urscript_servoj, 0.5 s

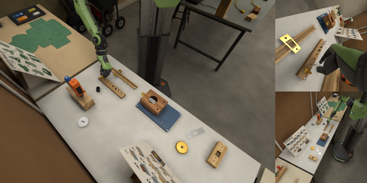R joints -52 65 113 -23 17, 278 -414 80, 17 -44 -88, 79 60 -14, 6, tips 15 32 125, 16 62 125, 7 44 74, -10 40 66. Torso joints 885. Base. Camera 902 -268 806, -54 7 -84, 13 99 1
servoj([-0.9128, 1.1386, 1.9803, -0.4014, 0.3040])
rq_move(240)
set_thumb([0.015, 0.032, 0.125])
set_index([0.016, 0.062, 0.125])
set_middle([0.007, 0.044, 0.074])
set_ring([-0.010, 0.040, 0.066])
set_torso([0.885])
set_base([0.000, 0.000, 0.0000])

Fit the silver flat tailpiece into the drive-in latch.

servoj([-0.8987, 1.0885, 1.9156, -0.2825, 0.2628])
rq_move(239)
set_index([0.016, 0.062, 0.126])
set_middle([0.007, 0.044, 0.075])
